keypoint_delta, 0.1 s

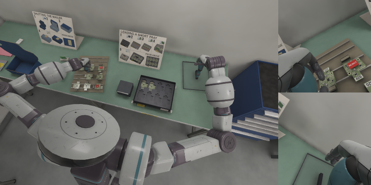R 446 874 591, 0 100 0, 25 0 97, 119, tips 21 -14 152, 30 130 154, 6 130 155. L -482 1053 718, -1 100 0, 4 0 -100, 6, tips 24 -39 133, 26 -77 135, 9 -54 93. Base. Camera 1112, -1 91 41, 100 1 0

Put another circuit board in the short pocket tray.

R500500500t500500500m500500500 L500512500500501496500501505t500501500i500500500m500500500 B500500500
